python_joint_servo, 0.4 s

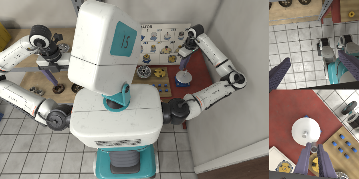R joints 91 69 -73 99 -86 107 -4, 434 -388 171, -1 1 -100, -58 81 1, 19. L joints 134 60 -77 125 -39 114 -101, 231 240 331, 0 0 -100, 0 -100 0, 128. Torso joints 306. Base. Camera -215 -67 912, 55 0 -83, -4 -100 -2
right.servo_j([1.590, 1.196, -1.279, 1.735, -1.498, 1.874, -0.072])
right.gripper.move(0.019)
left.servo_j([2.341, 1.052, -1.352, 2.184, -0.674, 1.994, -1.757])
left.gripper.move(0.128)
torso.move(0.306)
base.move(0.000, 0.000, 0.000)

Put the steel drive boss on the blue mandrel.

right.servo_j([1.617, 1.243, -1.327, 1.664, -1.526, 1.858, -0.194])
right.gripper.move(0.000)
left.servo_j([2.343, 1.051, -1.351, 2.182, -0.673, 1.996, -1.756])
